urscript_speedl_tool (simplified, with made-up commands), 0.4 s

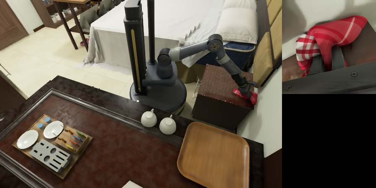R 802 973 751, 55 71 -43, -62 0 -79, 11. Base. Camera 996, -6 75 65, 100 8 0

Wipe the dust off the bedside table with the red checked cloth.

speedl(in_tool([-0.037, -0.235, -0.036, 0.12, 0.00, -0.10]), a=5)
rq_move(241)
set_base([0.000, 0.000, 0.000])
